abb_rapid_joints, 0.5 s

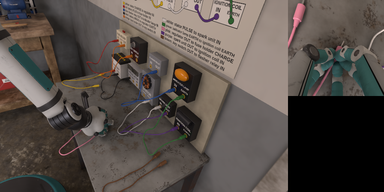R joints 48 24 127 77 41 -28, 494 -240 16, 63 25 -74, 14 -97 -21, 9, tips 0 -13 146, 10 -3 144, 8 10 145, -4 10 144, -9 -6 144. Torso joints 563. Base. Camera 216 -711 553, 59 55 -59, 71 -70 5
MoveAbsJ [47.6,24.0,127.0,76.9,40.5,-27.6], vmax, fine, tool0;
g_MoveTo 9.1;
Set_thumb [0.0,-13.3,146.0];
Set_index [9.6,-3.4,144.0];
Set_middle [8.4,10.1,145.3];
Set_ring [-4.0,10.4,144.0];
Set_little [-9.3,-6.0,144.1];
Set_torso [562.5];
Set_base [0.0,0.0,0.0];

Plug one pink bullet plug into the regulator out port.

MoveAbsJ [47.6,23.3,127.1,76.2,40.7,-26.6], vmax, fine, tool0;
g_MoveTo 0.0;
Set_thumb [0.0,-9.5,144.1];
Set_index [7.2,-2.3,142.7];
Set_middle [4.2,6.0,142.3];
Set_ring [-4.6,6.2,142.7];
Set_little [-7.2,-2.4,142.9];
Set_base [-0.1,0.0,0.0];
